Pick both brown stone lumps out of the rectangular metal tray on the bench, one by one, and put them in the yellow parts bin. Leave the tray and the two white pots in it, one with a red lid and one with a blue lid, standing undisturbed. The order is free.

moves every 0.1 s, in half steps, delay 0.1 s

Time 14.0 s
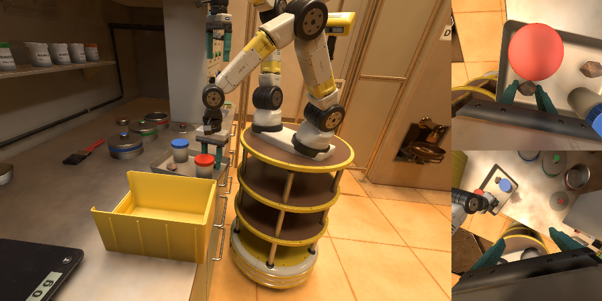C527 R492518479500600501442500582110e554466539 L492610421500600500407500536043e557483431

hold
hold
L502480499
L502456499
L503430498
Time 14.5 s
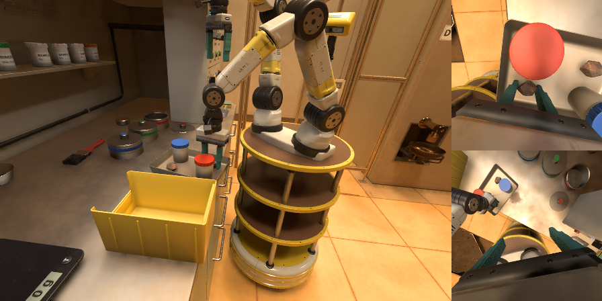C527 R492518479500600501442500582110e554466539 L492608421500600500407500536043e558483432

L502412493500498500500
L498402481
L494402469500496500500
R503500500 L489416450500494503500
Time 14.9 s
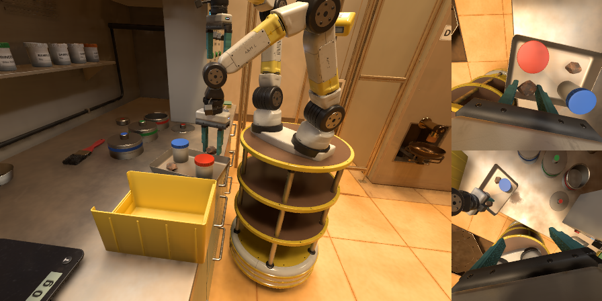C527 R492518479500600501442500582110e554466539 L492590419500600500406500535043e567477434

L486432430500492503500
L481452414500492503500
L476468404500490503500
L477486399498490504500
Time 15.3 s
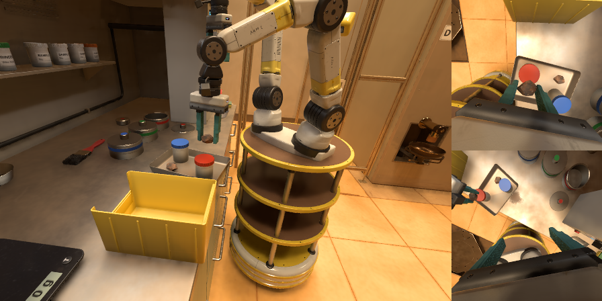C527 R492518479500600501442500582110e554466539 L488575405498600500405498530043e569477431

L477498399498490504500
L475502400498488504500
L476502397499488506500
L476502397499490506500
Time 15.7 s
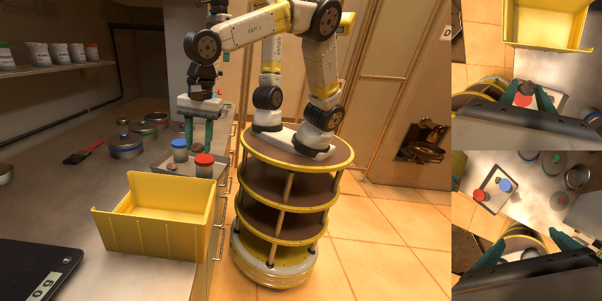C527 R492518479500600501442500582110e554466539 L483573382496600499403496522043e562485422

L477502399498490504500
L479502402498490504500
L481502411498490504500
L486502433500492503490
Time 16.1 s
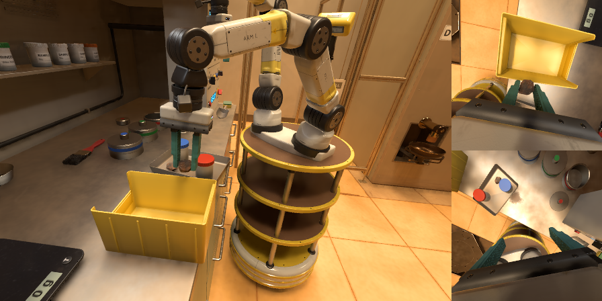C527 R492518479500600501442500582110e555466540 L477574357493600498401493513034e552501409

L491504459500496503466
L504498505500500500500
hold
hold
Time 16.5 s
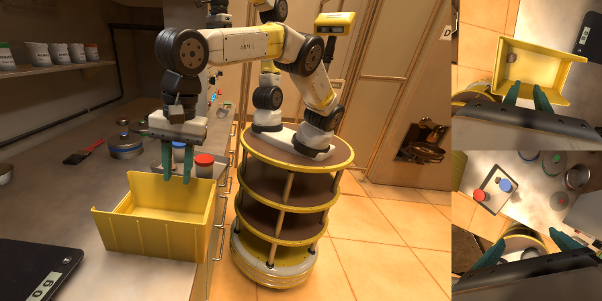C527 R492518479500600501442500582110e555466540 L476575350493600499401493511032e550505406

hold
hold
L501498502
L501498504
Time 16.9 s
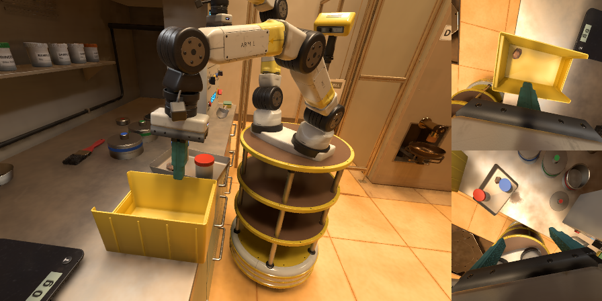C527 R492518479500600501442500582110e554466540 L476574351493600499401493511000e551504407

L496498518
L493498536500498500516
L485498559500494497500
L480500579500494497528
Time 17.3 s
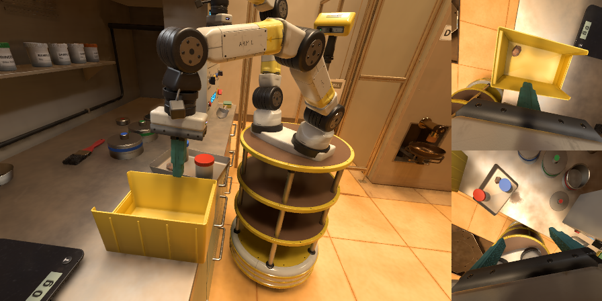C527 R492518479500600501442500582110e555466540 L475574355493600499401493511000e551502409

L474500591500494497500
L475498595500492497518
L475500598500492497500
L475498595500492497512
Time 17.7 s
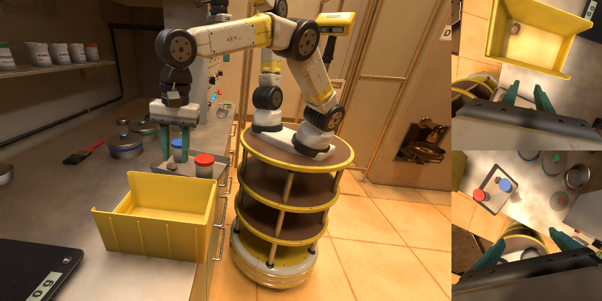C527 R492518479500600501442500582110e554466539 L469575374495600499400495505039e549496418

L475498595502492496500
L474502596503494498511
L474516594502494499500
L476530590500494497509
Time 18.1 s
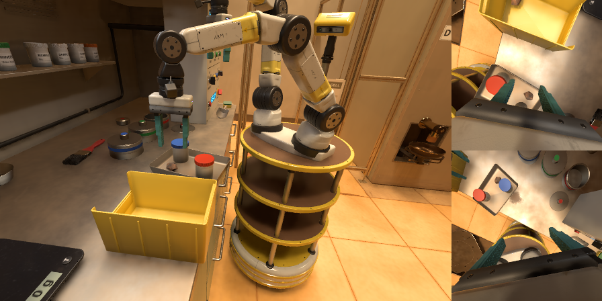C527 R492518479500600501442500582110e554466539 L463575395498600499400498499062e546494428

L477550578500494497500
L482568565502494499500
L489578544
L496578524500498500500
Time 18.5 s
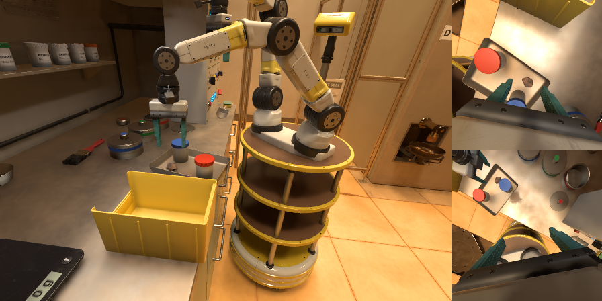C527 R492518480500600501442500582110e554466539 L457586412500600499400500495071e540496435

L499560508
L501540502
L502520499
L503506500
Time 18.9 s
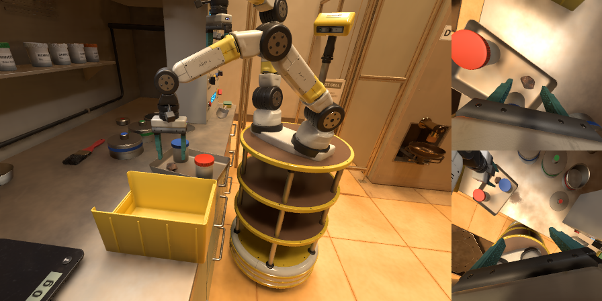C527 R492518479500600501442500582110e554466539 L456600415500600499400500494071e536499436

hold
hold
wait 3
L502496499
hold
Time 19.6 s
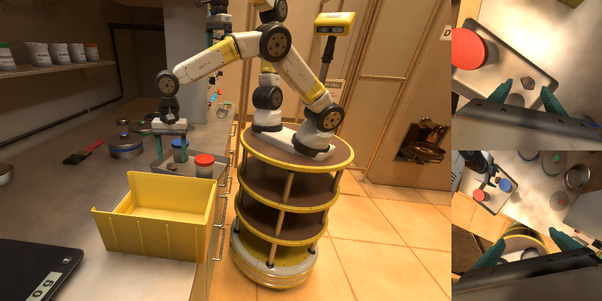C527 R492518479500600501442500582110e554466540 L456601415500600499400500494071e536500436

hold
hold
L503520500
L501538502
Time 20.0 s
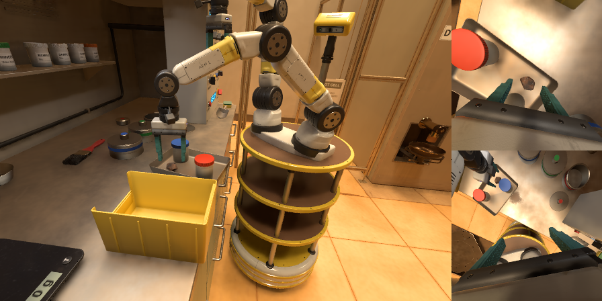C527 R492518479500600501442500582110e554466539 L456601415500600499400500494071e536500436

L501542502502500499500
L501532502
L503518500
L503504500
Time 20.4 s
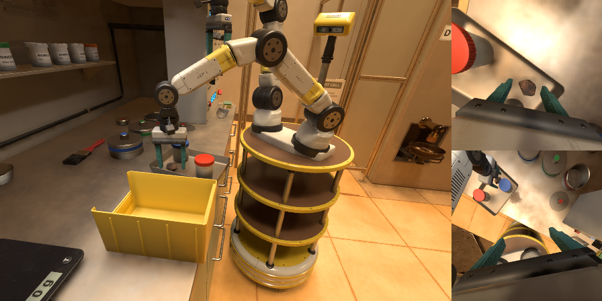C527 R492518479500600501442500582110e554466539 L456609415501600500400501494071e533503435

hold
L503498500500500500460
L503498500500500500460
L503498500500500500460
hold
L503498500500500503460
